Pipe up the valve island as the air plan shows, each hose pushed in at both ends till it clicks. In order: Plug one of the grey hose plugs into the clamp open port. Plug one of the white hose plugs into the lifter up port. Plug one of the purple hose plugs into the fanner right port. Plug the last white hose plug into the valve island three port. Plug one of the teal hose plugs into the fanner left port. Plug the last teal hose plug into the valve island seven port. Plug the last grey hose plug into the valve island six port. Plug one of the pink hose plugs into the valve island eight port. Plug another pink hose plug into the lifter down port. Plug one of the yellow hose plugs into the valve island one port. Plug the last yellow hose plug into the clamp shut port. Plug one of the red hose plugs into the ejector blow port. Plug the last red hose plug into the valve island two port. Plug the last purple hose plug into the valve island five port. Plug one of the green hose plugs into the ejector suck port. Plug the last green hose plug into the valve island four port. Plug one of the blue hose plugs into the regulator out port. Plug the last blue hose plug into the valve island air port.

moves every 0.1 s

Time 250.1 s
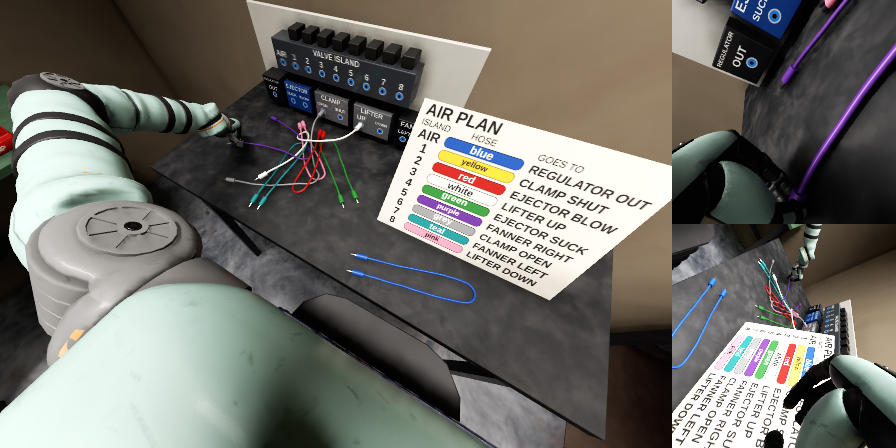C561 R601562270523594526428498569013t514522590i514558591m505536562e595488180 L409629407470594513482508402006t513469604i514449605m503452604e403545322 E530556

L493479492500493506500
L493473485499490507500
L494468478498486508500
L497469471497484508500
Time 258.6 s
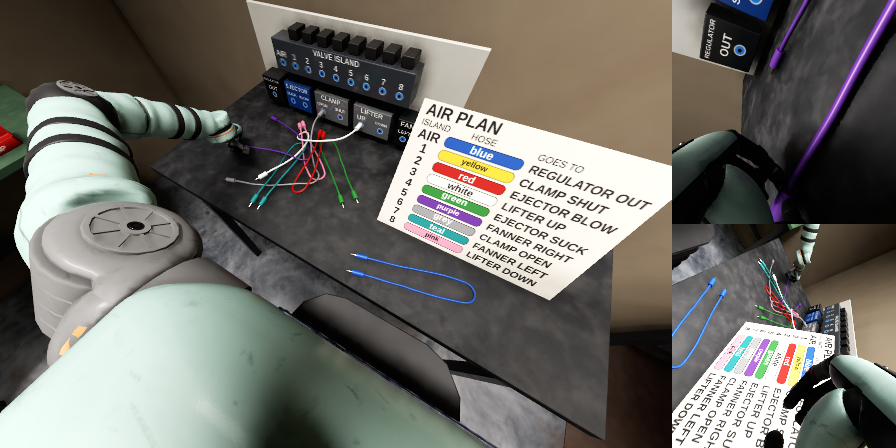C561 R601562270523594525428498569013t514522590i514558591m505536562e595488180 L407632405458590512485506401003t515473589i516451591m506463553e404548323 E530556

L495482489499495502500
L492476483499491503500
L491472477498488505500t501493497i501507496
L494472472497486505500t501492497i501508495m500499500
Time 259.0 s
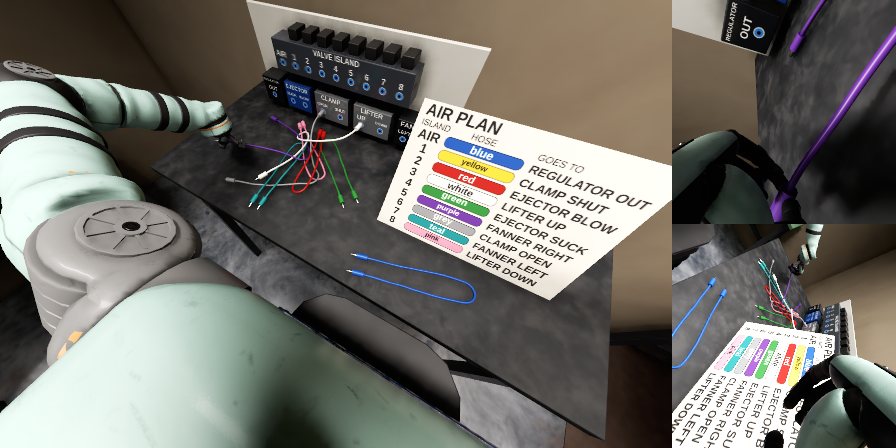C561 R601562270523594525428498569013t514522590i514558591m505536562e595488180 L403622397452588503500504400003t515473589i516452591m506463553e400540319 E530556

L499474469498485505500t501490496i502510494
L502477468498484505500t501488495i502511494
L504479467497483505500t501487494i501512493
L506480466497483505500t502487493i499513492
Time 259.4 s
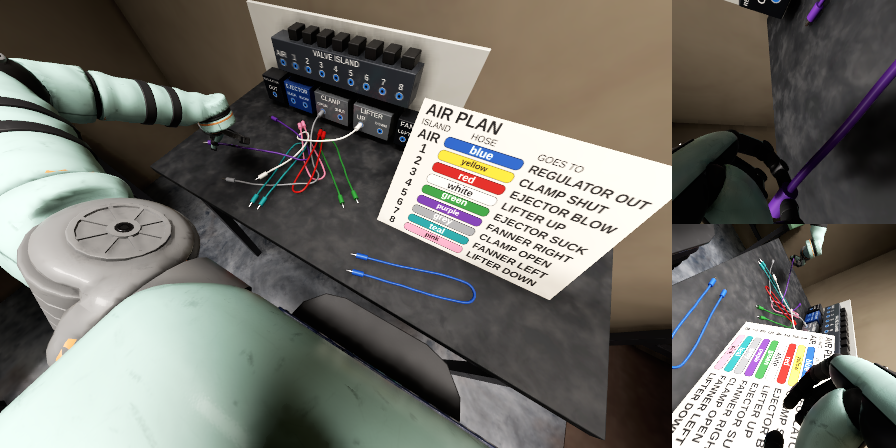C561 R601562270523594525428498569013t514522590i514558591m505536562e595488180 L405612383447584488524502403002t514472589i518452591m506462553e397533315 E530556

L507482465497483504500t503485493i500515491
L508483464498483503500
L511484464498483503500
L514486464497482503500
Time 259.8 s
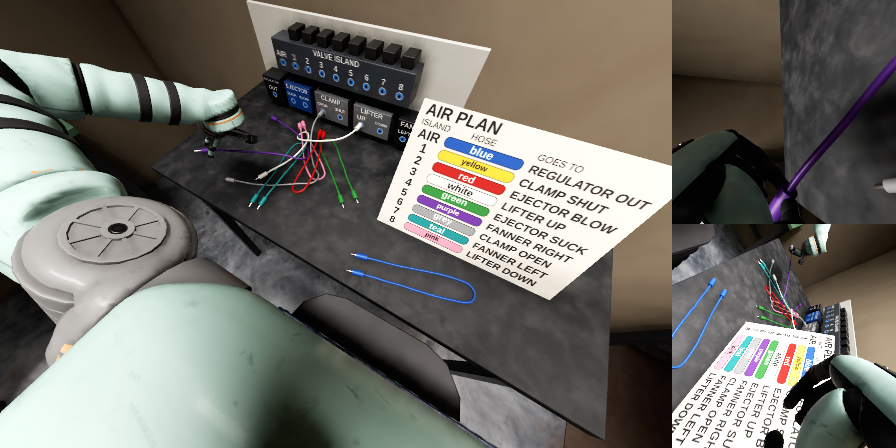C561 R601562270523594526428498569013t514522590i514558591m505536562e595488180 L409606367448581473547501412002t514472589i515452591m506462553e396530313 E530556

L516488465497482503500
L519489468498483502500
L522491471498483502500
L526493473498482502500
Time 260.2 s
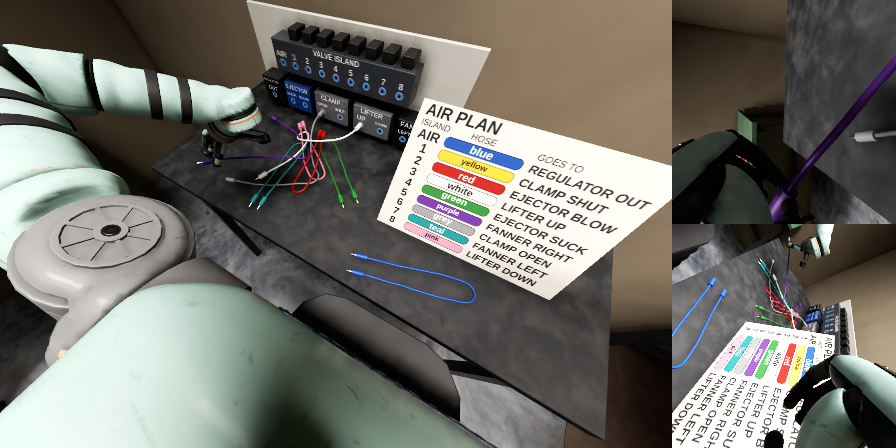C561 R601562270523594526428498569013t514522590i514558591m505536562e595488180 L418602353455579459568501427002t514472590i515452591m506462553e399530315 E530556

L528494474499482501500e518499517
L529495475499482500500e519496516
L530495475499482500500e519497516
L531495476499483500500e520497516
